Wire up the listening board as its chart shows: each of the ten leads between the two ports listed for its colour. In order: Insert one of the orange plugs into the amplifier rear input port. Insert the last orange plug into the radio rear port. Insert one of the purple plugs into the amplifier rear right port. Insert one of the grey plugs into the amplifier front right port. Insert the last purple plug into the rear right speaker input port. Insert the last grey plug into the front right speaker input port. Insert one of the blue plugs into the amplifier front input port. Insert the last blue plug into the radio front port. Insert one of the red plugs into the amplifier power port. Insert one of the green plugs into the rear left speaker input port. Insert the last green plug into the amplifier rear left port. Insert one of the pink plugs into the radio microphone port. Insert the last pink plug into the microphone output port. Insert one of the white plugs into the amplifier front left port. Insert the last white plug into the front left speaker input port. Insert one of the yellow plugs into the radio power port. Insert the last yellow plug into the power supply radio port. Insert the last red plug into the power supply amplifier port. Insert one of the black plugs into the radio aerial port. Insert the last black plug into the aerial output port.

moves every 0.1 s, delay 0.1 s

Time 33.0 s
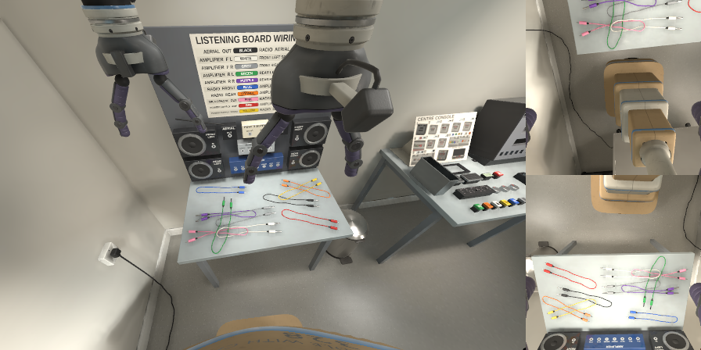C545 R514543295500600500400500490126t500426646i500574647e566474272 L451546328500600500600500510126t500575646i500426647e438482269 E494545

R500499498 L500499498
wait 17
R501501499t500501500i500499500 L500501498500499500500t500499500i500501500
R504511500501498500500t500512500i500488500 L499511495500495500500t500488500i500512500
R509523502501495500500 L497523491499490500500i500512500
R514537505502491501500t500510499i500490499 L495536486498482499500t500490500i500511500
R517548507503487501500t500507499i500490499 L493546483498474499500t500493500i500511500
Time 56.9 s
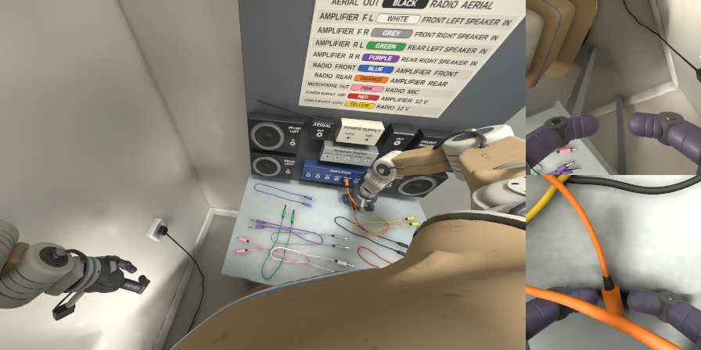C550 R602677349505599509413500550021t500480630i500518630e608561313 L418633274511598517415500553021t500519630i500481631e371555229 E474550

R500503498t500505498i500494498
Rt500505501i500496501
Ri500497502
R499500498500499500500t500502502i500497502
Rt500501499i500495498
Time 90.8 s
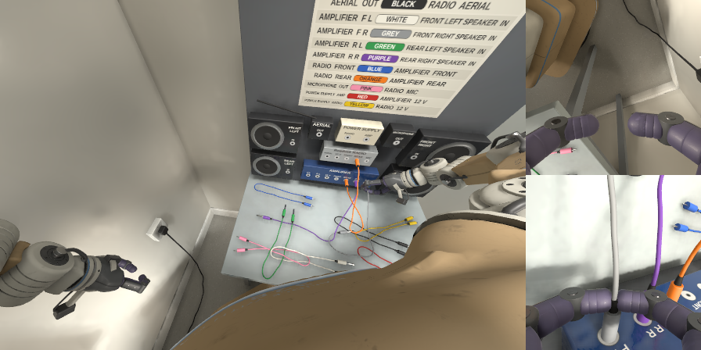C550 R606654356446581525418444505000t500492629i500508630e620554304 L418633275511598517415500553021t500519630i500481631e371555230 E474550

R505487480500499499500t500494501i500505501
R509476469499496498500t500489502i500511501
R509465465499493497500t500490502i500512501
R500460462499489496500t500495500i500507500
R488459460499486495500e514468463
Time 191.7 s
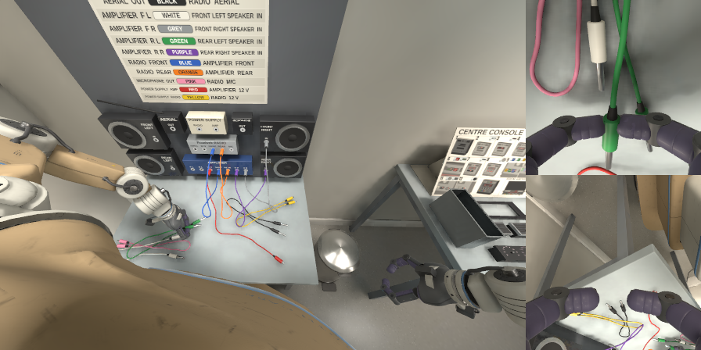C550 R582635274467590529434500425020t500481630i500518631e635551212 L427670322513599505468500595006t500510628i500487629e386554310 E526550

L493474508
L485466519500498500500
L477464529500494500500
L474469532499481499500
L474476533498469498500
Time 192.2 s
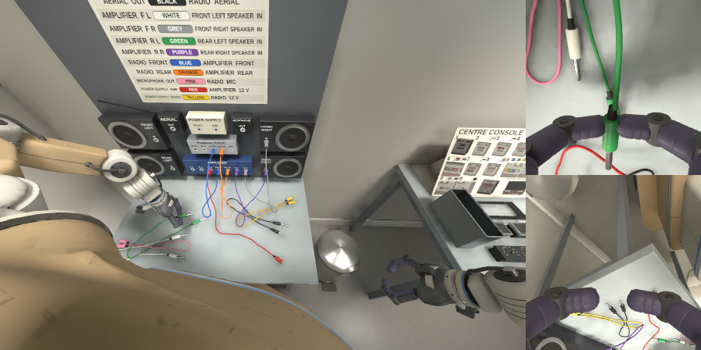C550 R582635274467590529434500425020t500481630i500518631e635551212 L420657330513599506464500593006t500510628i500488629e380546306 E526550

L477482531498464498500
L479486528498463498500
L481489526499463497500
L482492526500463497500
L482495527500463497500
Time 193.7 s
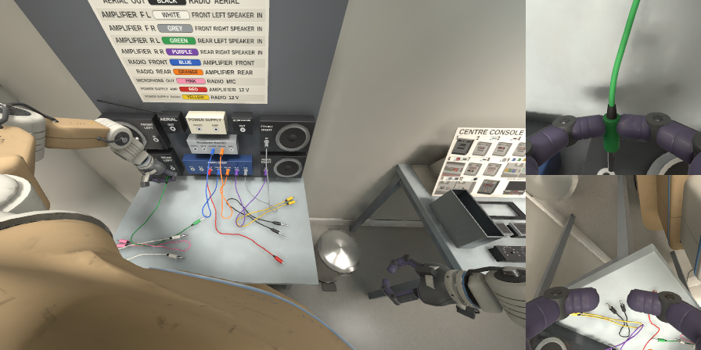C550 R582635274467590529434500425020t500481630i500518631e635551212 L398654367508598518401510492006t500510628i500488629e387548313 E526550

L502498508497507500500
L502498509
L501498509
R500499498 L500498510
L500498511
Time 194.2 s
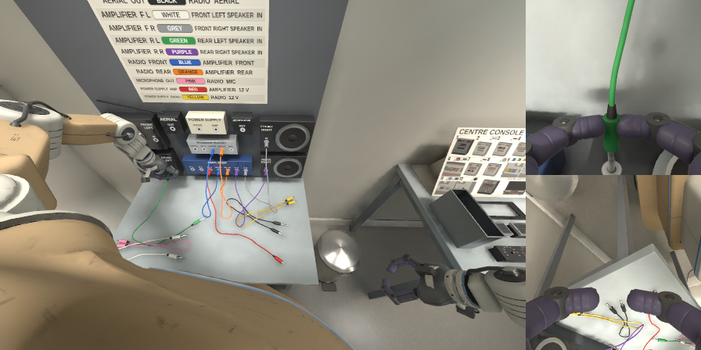C550 R582635274467590529434500425020t500481630i500518631e635551212 L398654371509598514401510498006t500510628i500488629e392550317 E526550

L501498510
L502497511
L501498509
L501497510
L501497511
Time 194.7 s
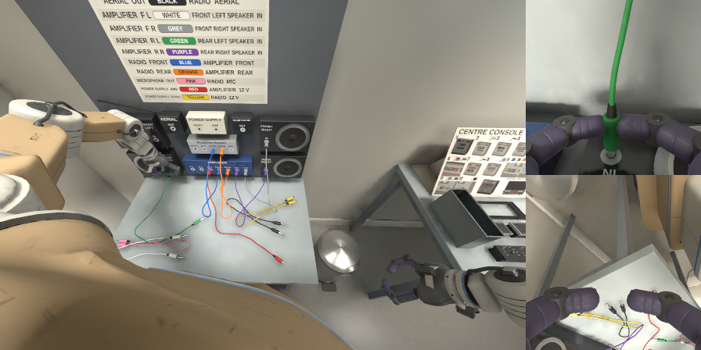C550 R582635274467590529434500425020t500481630i500518631e635551213 L398654376509599514400510498006t500510628i500488629e397552321 E526550

L502497512
hold
L501498504
hold
hold
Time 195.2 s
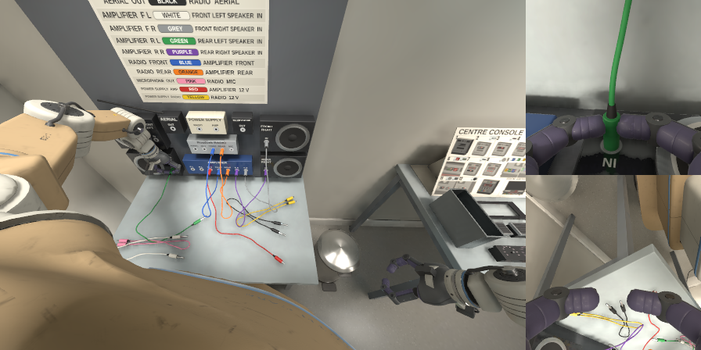C550 R582635274467590529434500425020t500481630i500518631e635551213 L398653379509599514400509498006t500510628i500488629e400553323 E526550

hold
hold
hold
hold
hold
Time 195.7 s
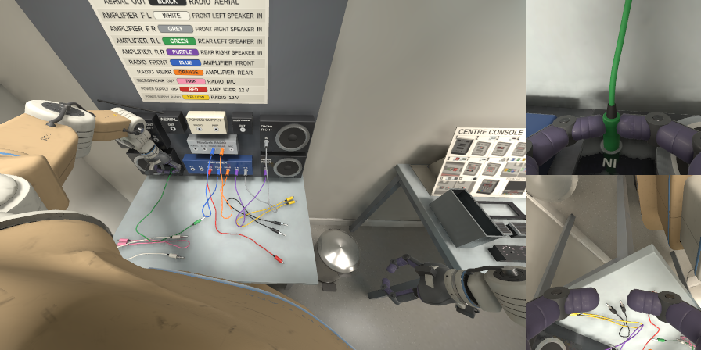C550 R582635274467590529434500425020t500481630i500518631e635551213 L398653379509599514400509498006t500510628i500488629e400553323 E526550

hold
hold
hold
hold
hold
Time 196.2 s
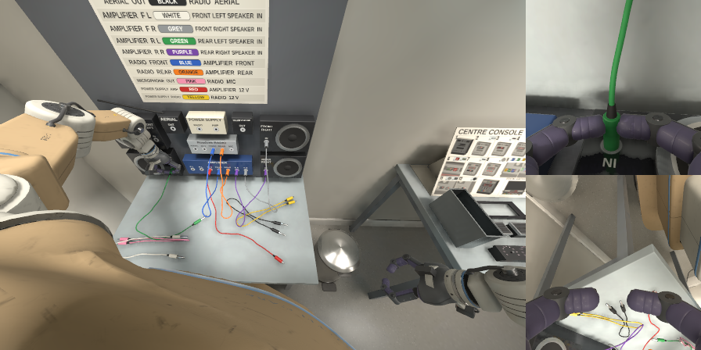C550 R582635274467590529434500425020t500481630i500518631e635551213 L398653379509599514400509498006t500510628i500488629e400553323 E526550

hold
hold
hold
L501498502t500492495i500514492
L501498500t500499499i500503499
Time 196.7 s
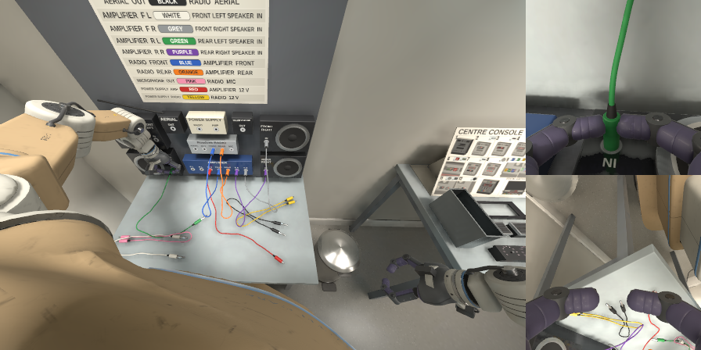C550 R582635274467590529434500425020t500481630i500518631e635551213 L398653379509599514400509498006t500510628i500488629e400553323 E526550

Lt500502500i500499500
L500498498t500503500i500497500
L499493490i500498500
L499486478500501500500t500500499i500499500
L503483466500506501500t500504500i500497500
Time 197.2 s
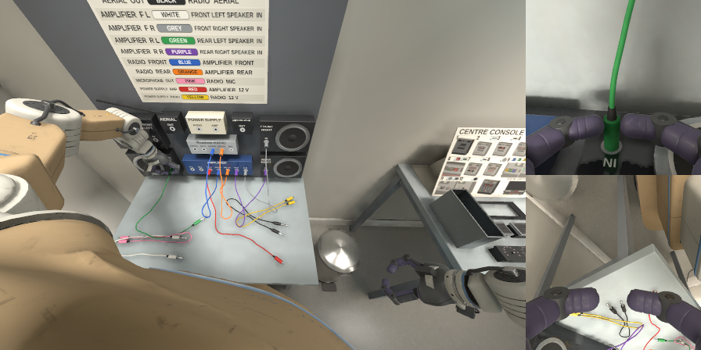C551 R582635273467590529434500425020t500481630i500518631e635551212 L398652376509599515400509498012t500514628i500485630e396551320 E526550

L508485456500511501500t500505501
L518490451500517501500t500504502i500497501
L527496449499521502500t500502502
L534503451500523502500t500501501
L537509454500524502500
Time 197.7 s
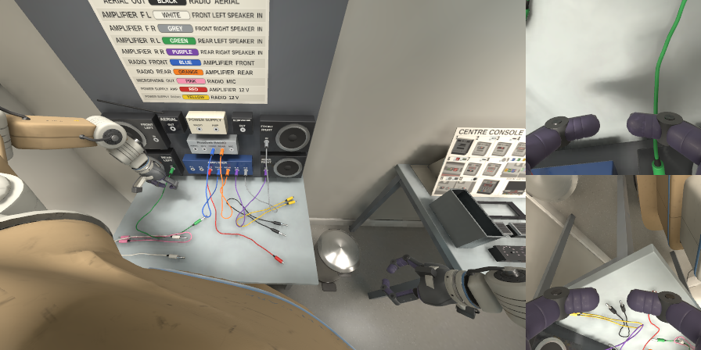C550 R582635274467590529434500425020t500481630i500518631e635551212 L407647352509599513404506526020t500518630i500482630e381543307 E526550

L539515456500525502500
L538520459501525502500
L533527466501523502500e515512517
L524530476501519501500
L514526487501513500500
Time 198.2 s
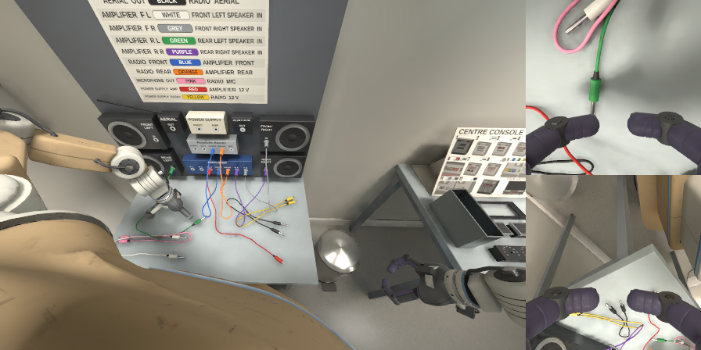C550 R582635274467590529434500425020t500481630i500518631e635551212 L426659332510599510424501565020t500519630i500482631e383547310 E526550

L506520493501508500500
L501510496
hold
hold
hold
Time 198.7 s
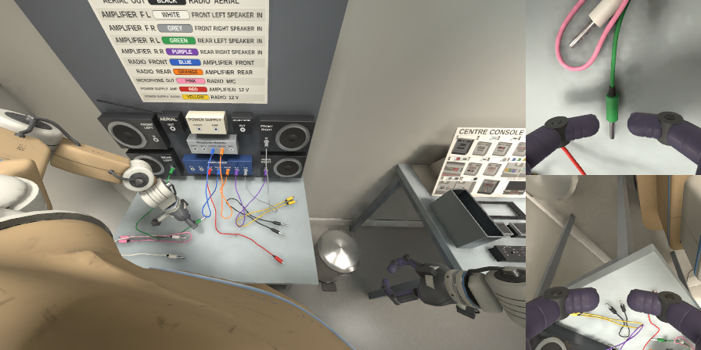C550 R582635274467590529434500425020t500481630i500518631e635551212 L429667329510599510432500573020t500519630i500482631e388553313 E526550

L504511503500503500500
L507523505499506500500
L505524503
L501518500t500499500i500501500
L500511498501500500500t500497499i500504498
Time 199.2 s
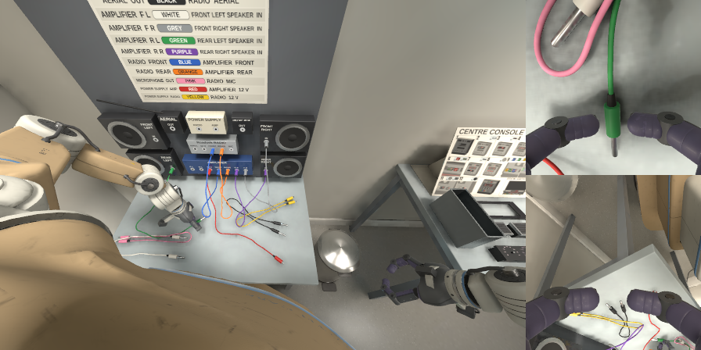C550 R582635274467590529434500425020t500481630i500518631e635551212 L431676330511599508435501576020t500519630i500482631e393558316 E526550

L500507498t500499500i500501500
Lt500498499i500503499
L500501499t500497500i500504499
Lt500493497i500511495
Lt500488494i500518490
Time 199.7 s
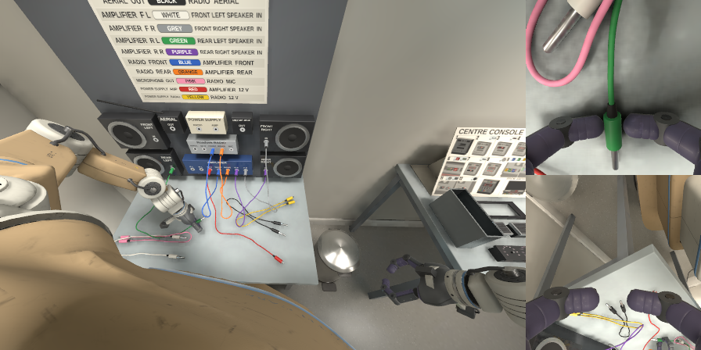C550 R582635274467590529434500425020t500481630i500518631e635551212 L431678330511599509436500576012t500515628i500486628e395560316 E526550

Lt500487493i500519488
Lt500487494i500519489
Lt500487494
hold
L500497498t500487493
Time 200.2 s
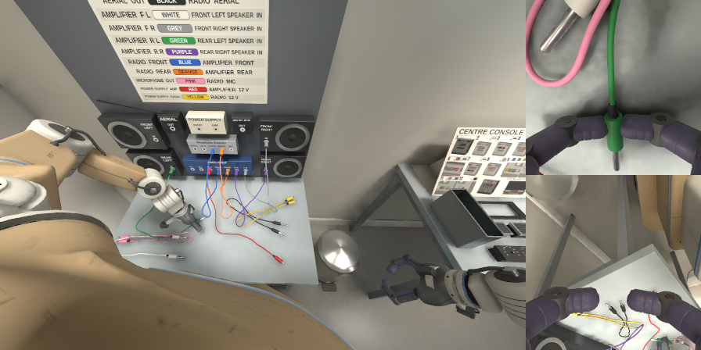C550 R582635274467590529434500425020t500481630i500518631e635551212 L431678331511599509435500576006t500512627i500489628e395560316 E526550

L500493498
L500484499t500489494i500518489
L500473499t500492496i500514493
L500475499t500495498i500509496
L500488499t500493496i500512494
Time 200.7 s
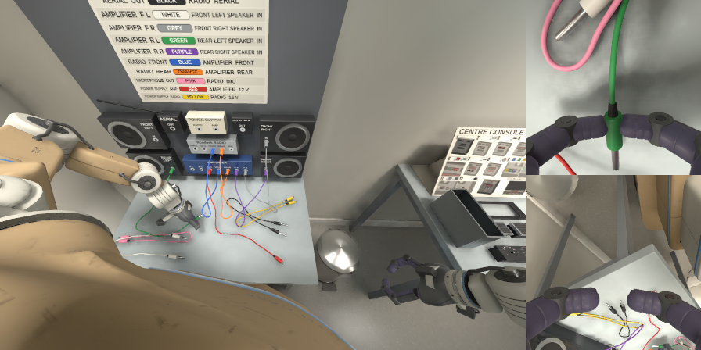C550 R582635274467590529434500425020t500481630i500518631e635551212 L431670330511599509436500576007t500512629i500489629e391556315 E526550

Li500511494
Lt500495497i500508496
hold
L499495501499498500500
L495488506497491498500
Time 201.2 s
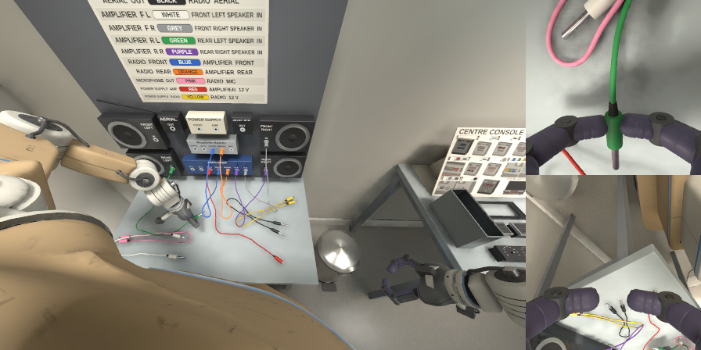C550 R582635274467590529434500425020t500481630i500518631e635551212 L431669330511599509435500576007t500513629i500489629e390555315 E526550

L491480513495484495500
L488473520493476493500
L489472526492471490500t500493495i500511494
L493477528492469487500t500491494i500513492
L497482529494469486500t500489493i500515490
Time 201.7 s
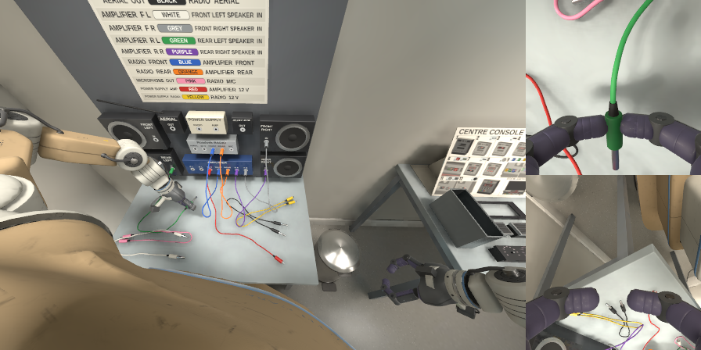C550 R582635274467590529434500425020t500481630i500518631e635551212 L426657341522598504412518544007t500512629i500489629e385548311 E526550

L501487531496470485500t500488493i500517489
L505492533498475487500t500487491i500519487
L509495537499486492500t500487491i500520486e515505514
L511498536500495497500i500519488e522507520
L511499529t500491495i500515492e521507518
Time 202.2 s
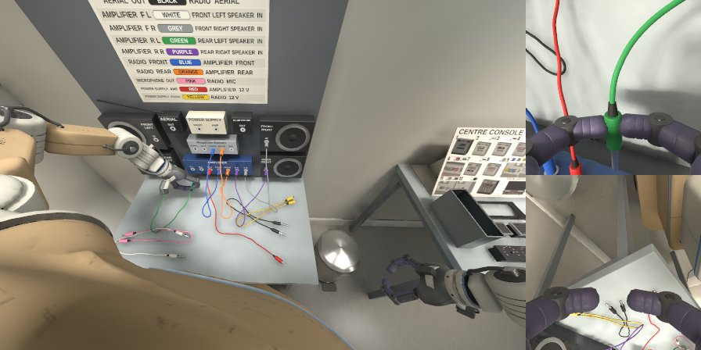C550 R582635274467590529434500425020t500481630i500518631e635551212 L429653360539591511408539503006t500511628i500489629e387549312 E526550

L507500516t500492496i500513493
L503499506t500495497i500509495
Li500508496
hold
hold
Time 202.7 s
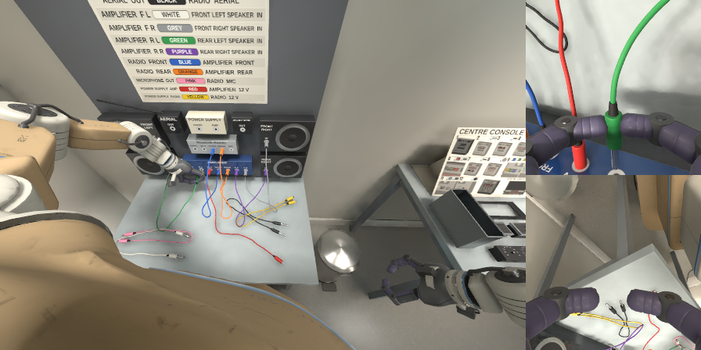C550 R582634273467590529434500425020t500481630i500518631e635551212 L431653367539591511408539502007t500512629i500489629e392551317 E526550

L500498503500499500500
L500498507499499500500
L501498509
L501498509
L501498510
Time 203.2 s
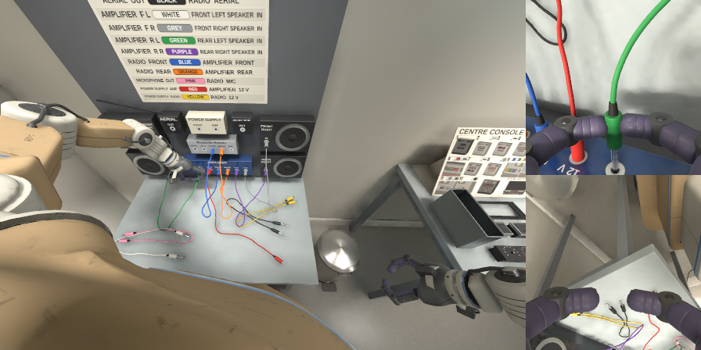C550 R582635274467590529434500425020t500481630i500518631e635551212 L431653370539591510408539501007t500512629i500489629e395552319 E526550

L501498511
L500498512
L501498511t500496498i500506497
L501498507t500499499i500502499
Lt500501500i500499500
